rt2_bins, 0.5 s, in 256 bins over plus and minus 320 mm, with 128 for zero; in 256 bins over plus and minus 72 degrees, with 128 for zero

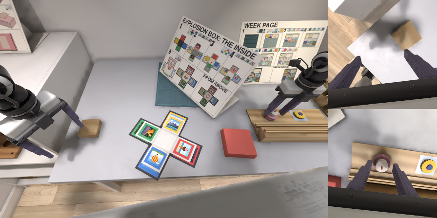R 413 -556 49, 0 0 -100, -17 -98 0, 55. L 401 280 118, 0 0 -100, 79 -62 0, 114. Base. Head -10 54. Camera 142 -13 565, 58 -10 -81, -17 -98 0

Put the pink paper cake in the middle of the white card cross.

0 128 128 128 128 128 128 207 128 128 128 128 128 128 28 128 128 128 128 128
